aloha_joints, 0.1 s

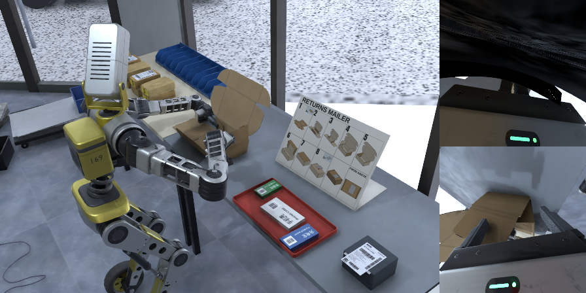R joints 77 70 -86 130 -108 45 -32, 416 -149 897, 43 51 -74, -87 3 -49, 109. L joints 52 24 -43 42 129 -82 84, 558 110 846, 0 -99 -16, 100 1 -3, 7. Torso joints 344. Base. Camera -350 -1436 1948, 42 71 -57, 83 -55 -7
[0.900, 0.427, -0.757, 0.735, 2.258, -1.433, 1.463, 0.06, 1.348, 1.226, -1.505, 2.274, -1.891, 0.789, -0.560, 1.00, 0.344, 0.000, 0.000, 0.000]

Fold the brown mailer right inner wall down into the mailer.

[0.898, 0.427, -0.757, 0.734, 2.258, -1.430, 1.461, 0.06, 1.324, 1.171, -1.493, 2.336, -2.115, 0.859, -0.274, 1.00, 0.344, 0.000, 0.000, 0.000]
